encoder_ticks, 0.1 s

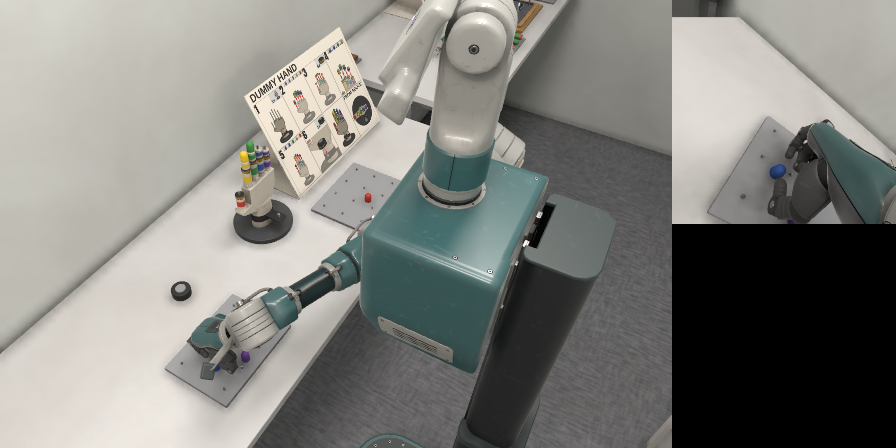R joints 25 11 -71 96 -9 -84 74, 430 101 786, 1 0 -100, 100 -4 1, 18, tips 17 24 106, 17 70 108, 7 44 74, -10 40 66, -21 39 60. Torso joints 775. Base. Camera -84 516 1809, 35 -61 -71, -87 -50 0
2333,2168,1243,3143,1948,1097,2887,18,17,24,106,17,70,108,7,44,74,-10,40,66,-21,39,60,775,0,0,2048

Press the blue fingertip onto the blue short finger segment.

2326,2168,1241,3127,1942,1116,2893,18,17,24,106,17,70,108,7,43,73,-10,40,66,-21,39,60,775,0,0,2048
